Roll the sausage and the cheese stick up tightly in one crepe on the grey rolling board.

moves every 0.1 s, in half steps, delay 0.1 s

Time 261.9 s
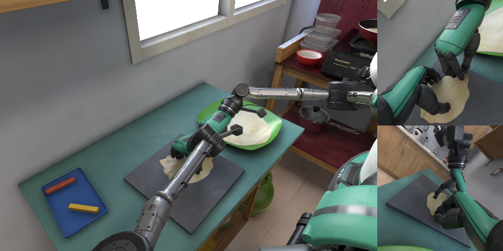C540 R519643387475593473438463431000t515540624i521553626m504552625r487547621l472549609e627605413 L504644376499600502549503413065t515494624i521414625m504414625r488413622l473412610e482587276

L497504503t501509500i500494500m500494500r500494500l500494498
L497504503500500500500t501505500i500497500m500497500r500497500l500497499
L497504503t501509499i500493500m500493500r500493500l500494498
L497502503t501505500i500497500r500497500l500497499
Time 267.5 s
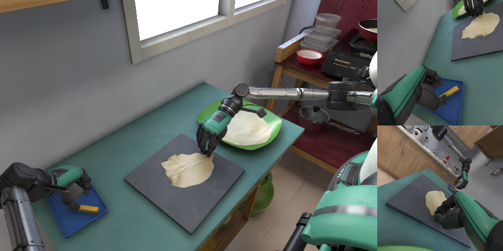C540 R519643387475593473437463431000t515540624i521553626m504552625r487547621l472549609e627605413 L431636338501600500485500401026t515472624i521433625m504430625r488432622l473430609e481580254

Lt500503501i500499500
Lm500502501
L500500500
L500504500m500501500
L499508501r500501500l500501500
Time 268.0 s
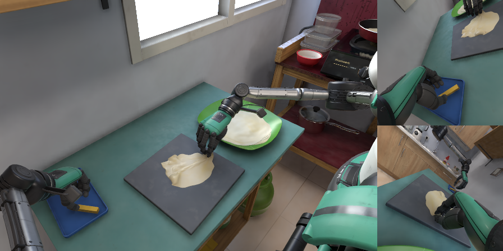C540 R519643387475593473438463431000t515540624i521553626m504552625r487547621l472549609e627605413 L431637338501600500484500401025t515473624i521433625m504433626r488432622l473430609e481580255

L500512500
L500516500m500501500l500501500
L501520499500498500500
L501522499t500499500i500501500l500501500
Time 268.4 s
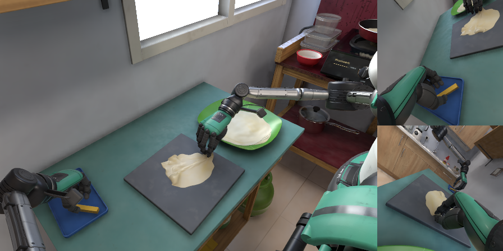C540 R519643387475593473438463431000t515540624i521553626m504552625r487547621l472549609e627605413 L431640338501600500485500401025t515473624i521433625m504433625r488433622l473431609e481581255

L501520499
L500518500
L501516499
L501510499
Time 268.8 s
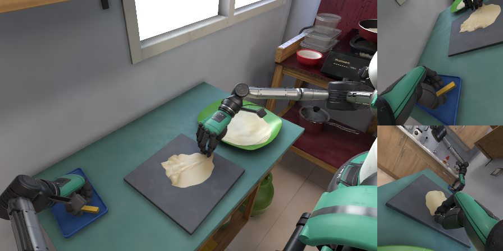C540 R519643387475593473438463431000t515540624i521553626m504552625r487547621l472549609e627605413 L431644338501600500485500401023t515472624i521434625m504434625r488433622l473431609e481583255

L500504500
hold
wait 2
Lt500495500i500503500m500505500r500505500l500505500
hold
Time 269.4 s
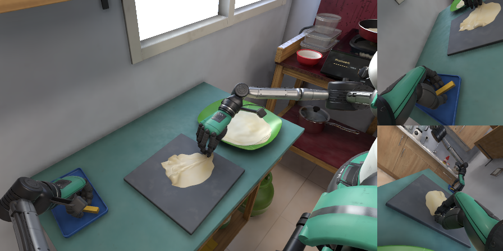C540 R519643387475593473438463431000t515540624i521553626m504552625r487547621l472549609e627605413 L431645337501600500485500401023t515472624i521434625m504434625r488433622l473431609e481584256

Lt500495500i500504500m500505500r500506500l500506500
Lt500495500i500504500m500505500r500506500l500506500
Lt500496500i500504500m500505500r500506500l500506500
Lt499500500i500504501m500501500r500506500l500506500
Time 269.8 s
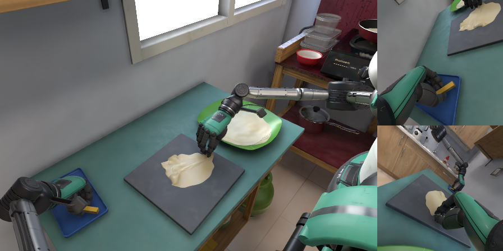C540 R519643387475593473438463431000t515540624i521553626m504552625r487547621l472549609e627605413 L431645338501600500485500401013t515467624i521438625m504439625r488439622l472438609e481584256

Li500504500r500501499l500506500
Lt500494498i500500499m500502499r500501499l500502500
Lt501488497i500501499m500503499
Lt501488497i500502499m500503499
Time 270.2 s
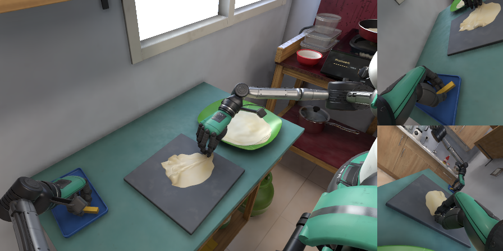C540 R519643387475593473438463431000t515540624i521553626m504552625r487547621l472549609e627605413 L431645338501600500485500401011t515468625i521442626m504441626r488444622l472445610e481584256

Lt500491497i500505498
R500500500499500501500 L501492499m500504498
R501500501497500503500 L501476499r500502499
R501498501496500504500 L500462500t500492498
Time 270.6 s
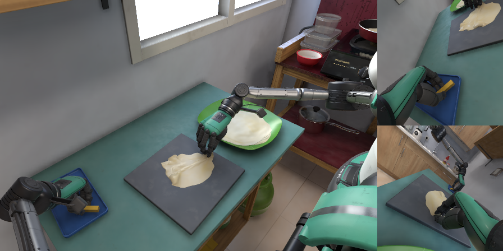C540 R519643387475593472438462431000t515540624i521553626m504552625r487547621l472549609e627605413 L431645337501600500485500401009t516465624i521440625m504442626r488443622l472445610e481583255

R501498501494500505500 L501454501501502501500
R501498501494500508500 L510456505503506500500
R501498501493500507500 L522464510504512499500t500491497i499504499m500503499r500500501
R501498501493500507500 L538472522504518499500
